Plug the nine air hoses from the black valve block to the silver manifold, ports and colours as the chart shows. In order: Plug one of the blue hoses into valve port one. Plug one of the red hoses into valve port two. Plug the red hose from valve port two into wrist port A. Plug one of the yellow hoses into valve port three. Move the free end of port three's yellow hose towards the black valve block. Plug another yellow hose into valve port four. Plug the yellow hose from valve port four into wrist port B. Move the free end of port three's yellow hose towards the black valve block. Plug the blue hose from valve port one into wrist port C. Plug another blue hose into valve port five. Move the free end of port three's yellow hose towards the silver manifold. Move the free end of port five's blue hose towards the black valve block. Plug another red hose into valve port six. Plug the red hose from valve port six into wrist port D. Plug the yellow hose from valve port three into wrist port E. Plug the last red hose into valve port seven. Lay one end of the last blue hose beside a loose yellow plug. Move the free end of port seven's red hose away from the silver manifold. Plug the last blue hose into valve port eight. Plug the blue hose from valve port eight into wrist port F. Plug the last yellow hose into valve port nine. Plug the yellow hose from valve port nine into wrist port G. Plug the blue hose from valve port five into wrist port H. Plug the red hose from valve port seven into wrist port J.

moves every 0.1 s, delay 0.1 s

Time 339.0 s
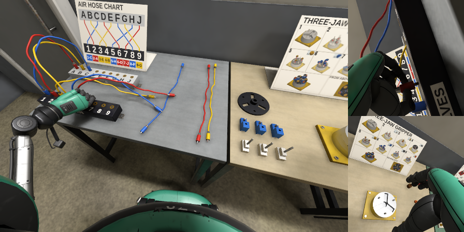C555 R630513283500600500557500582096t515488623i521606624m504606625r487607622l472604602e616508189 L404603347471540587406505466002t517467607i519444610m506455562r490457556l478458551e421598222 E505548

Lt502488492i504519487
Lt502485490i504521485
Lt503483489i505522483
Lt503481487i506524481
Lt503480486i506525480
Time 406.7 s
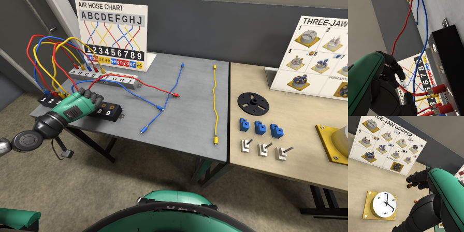C554 R630513283500600500557500582096t515488623i521606624m504606625r487607622l472604602e615507189 L420589337470537588408511464014t517474607i517433608m506456574r490460566l478461559e373530225 E505548

L513487509490501498500
L508493506494500498500e499489511
L505495504496500498500e500492509
L506496504496500499500
L505495505496500499500
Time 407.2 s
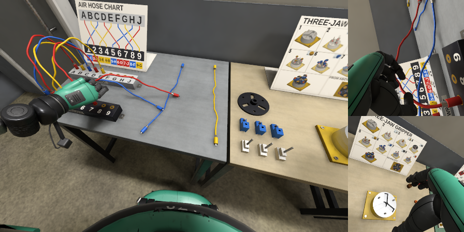C554 R630513283500600500557500582096t515488623i521606624m504606625r487607622l472604602e615507189 L425585340472548583407509463014t517474607i517433608m506456574r490460566l478461559e373526230 E505548

L505495504496500499500
L503495504496500499500
L500495503496499499500
L501495504495499499500e504471516
L507496504495500499500e506468521
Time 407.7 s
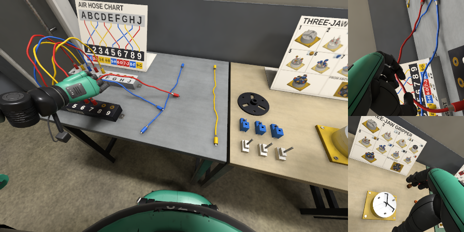C554 R630513283500600500557500582096t515488623i521606624m504606625r487607622l472604602e615507189 L426583342472554579408508462014t517474607i517433608m506456574r490460566l478461559e373519235 E505548

L509496505496501499500e507470521
L507495505496501499500e508474518
L506494505496501499500e508476515
L509493507493501498500e515467523
L515491512489501497500e527453534
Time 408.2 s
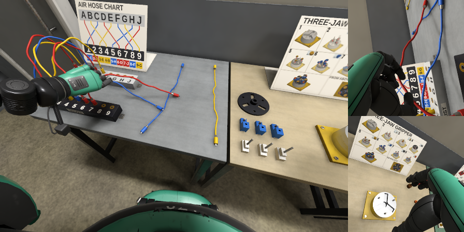C554 R630513283500600500557500582096t515488623i521606624m504606625r487607622l472604602e616507189 L430581345474561575408507462014t517474607i517433608m506456574r490460566l478461559e378505245 E505548

L522488517485501496500e537446539
L527487520483502496500e542453538
L532484525479502495500
L536482530475502493500
L540479533473502492500
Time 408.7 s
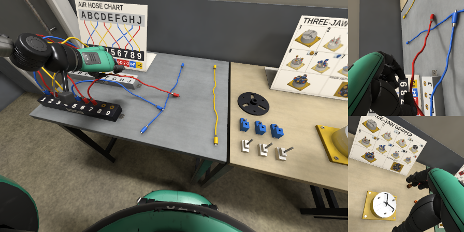C555 R630513283500600500557500582096t515488623i521606624m504606625r487607622l472604602e615507189 L445575355482584551407502463014t517474607i517433608m506456574r490460566l478461559e399483265 E505548

L537481531474503492500e522510540
L524487520483502495500e510513526
hold
L500499500499500499500
hold
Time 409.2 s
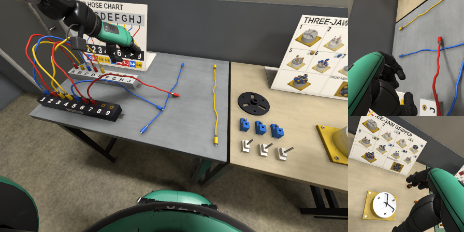C555 R630513283500600500557500582096t515488623i521606624m504606625r487607622l472604602e615507189 L456570363489595529406500465014t517474607i517433608m506456574r490460566l478461559e405485276 E505548

hold
hold
B499497503
B497489512
L500499499 B494478524
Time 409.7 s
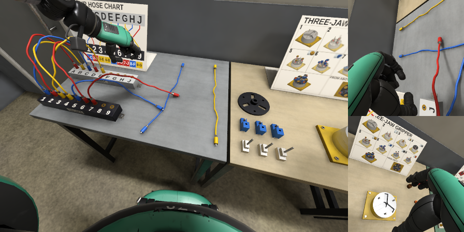C555 R630512283500600500557500582096t515488623i521606624m504606625r487607622l472604602e616507188 L456571363490595528406500465014t517474607i517433608m506456574r490460566l478461559e406486275 E505548

B491468534
B489461540
B489460542
B490464539
B492472530
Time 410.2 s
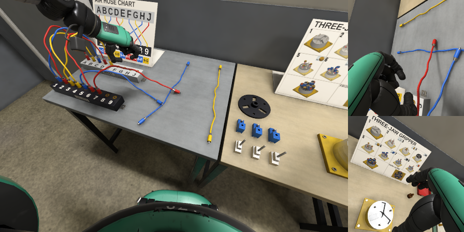C554 R630513283499600501557500582096t515488623i521606624m504606625r487607622l472604602e614507190 L456570363489595529406500466014t517474607i517433608m506456574r490460566l478461559e404486276 E505548

B495483518
hold
hold
hold
hold
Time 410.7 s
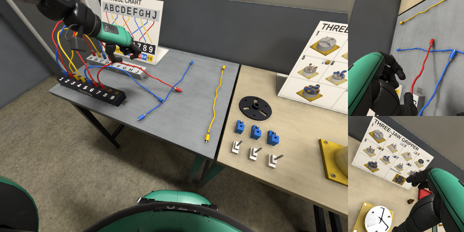C555 R630512283500600500557500582096t515488623i521606624m504606625r487607622l472604602e616507189 L456570363490595529406500465014t517474607i517433608m506456574r490460566l478461559e406486276 E505548

hold
hold
L498499500
L491497500500499500500
L483493500500497500500
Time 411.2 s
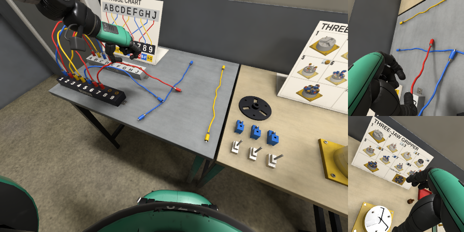C555 R630513283500600500557500582096t515488623i521606624m504606625r487607622l472604602e615507189 L454569363489595529406500465014t517474607i517433608m506456574r490460566l478461559e404486275 E505548

L475490499500496500500
L468487498500495499500
L461485495500494499500
L455485493499493498500
L452486489498493498500
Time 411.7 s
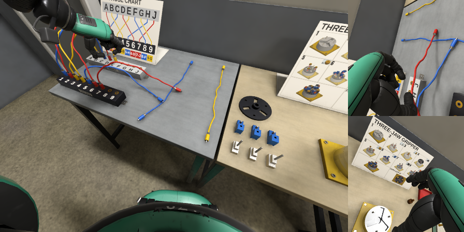C555 R630513283500600500557500582096t515488623i521606624m504606625r487607622l472604602e615507189 L435563361489596527410502455014t517474607i517433608m506456574r490460566l478461559e396487266 E505548

L450488485498492497500
L451491481497492495500
L455497477496493493500
L460503475494495492500e474527470
L469508474493496491500e475534473
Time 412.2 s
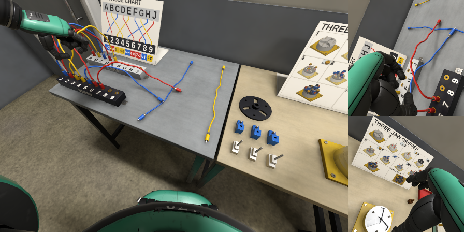C554 R630513283499600500557500582096t515488623i521606624m504606625r487607622l472604602e615507189 L413561350497598520417509445014t517474607i517433608m506456574r490460566l478461559e383495250 E505548

L479514474493499490500e478538477
L490519474492501489500e482540483
L502522476491504488500e485544491
L514523480491508489500e488548498
L525523483492511490500e492549506
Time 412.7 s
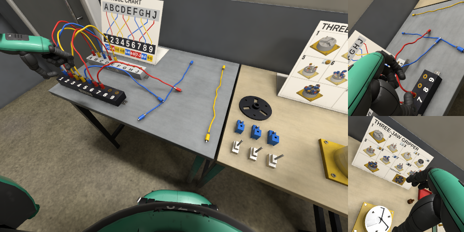C555 R630512283500600500557500582096t515488623i521606624m504606625r487607622l472604602e615507189 L412569338515598509417517447014t517474607i517433608m506456574r490460566l478461559e374516242 E505548

L534521486492514491500e496546514
L542517488492516493500e500543521
L546513489493518495500e505538527
L548508491494520497500e509531531
L548505492495521500500e512524535
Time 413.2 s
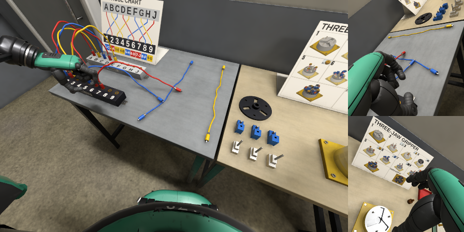C555 R630513283500600500557500582096t515488623i521606624m504606625r487607622l472604602e616507189 L436578331526596488406522473014t517474607i517433608m506456574r490460566l478461559e375537253 E505548

L545502492496521502500e514518535
L542499492498520504500e516513535
L537496492499519506500e516507532
L533495493500518507500e517501532
L527495494500516508500e516499528
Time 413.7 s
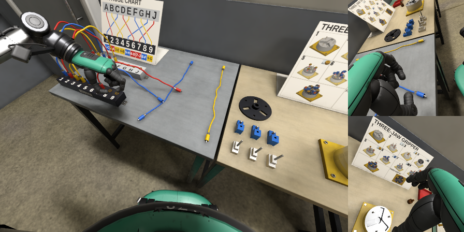C555 R630513283500600500557500582096t515488623i521606624m504606625r487607622l472604602e615507189 L453578327513597479401514503014t517474607i517433608m506456574r490460566l478461559e383542270 E505548

L522495495501513508500e515496525
L518496495501511507500e513495520
L514495496501509506500e511494516
L510496497501507505500e509496512
L506498498501505504500e506497508
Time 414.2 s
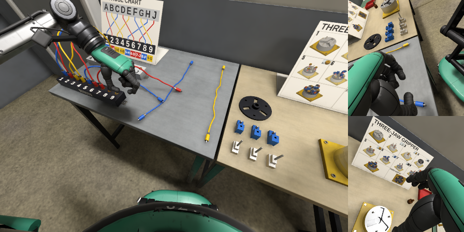C555 R630513283500600500557500582096t515488623i521606624m504606625r487607622l472604602e615507189 L461575325496598480403501523014t517474607i517433608m506456574r490460566l478461559e389540280 E505548

L503499499e503499504
Le501498502
hold
hold
hold
